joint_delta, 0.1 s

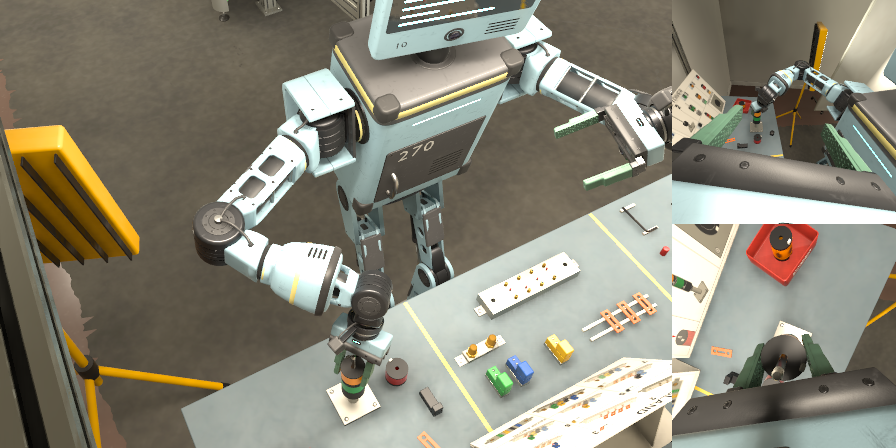R joints 105 66 -101 114 -115 87 105, 454 -404 156, 22 -32 -92, -82 -58 0, 49. L joints 101 20 -37 77 -55 86 -33, 442 25 572, -25 -91 -34, -96 27 -1, 110. Torso joints 499. Base. Camera 918 -649 1376, -54 25 -80, 45 89 -2

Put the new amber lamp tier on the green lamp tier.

R494499498497495494501490 L500499500498500500499500 B500500500
